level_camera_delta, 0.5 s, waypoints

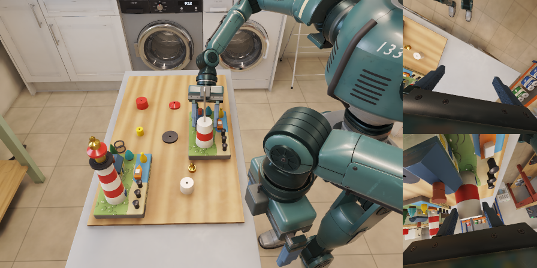R 5 623 646, -5 64 -77, 100 -1 -7, 57. L 107 446 218, 0 100 0, 27 0 -96, 110. Base. Camera 1595, -1 72 69, 100 1 0

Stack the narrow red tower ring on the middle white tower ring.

R501488520500500500503 L500500500 B500500500
